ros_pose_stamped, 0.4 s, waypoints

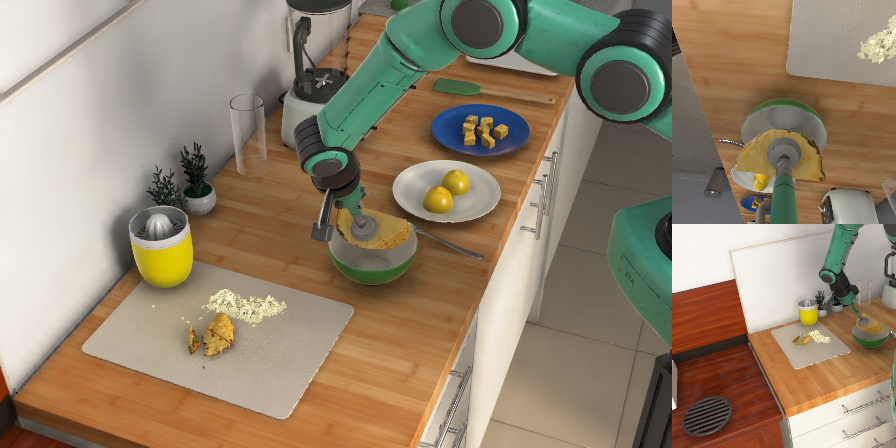R 294 -459 120, -37 -34 -87, 79 -60 -10, 0. Camera 748 597 1014, -28 -74 -61, -93 38 -2
pose: {position: {x: 0.2936, y: -0.4585, z: 0.1201}, orientation: {x: 0.858, y: 0.443, z: -0.250, w: 0.069}}
gripper: {position: 0.0000}

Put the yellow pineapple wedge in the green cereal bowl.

pose: {position: {x: 0.2959, y: -0.4580, z: 0.0759}, orientation: {x: 0.858, y: 0.443, z: -0.251, w: 0.070}}
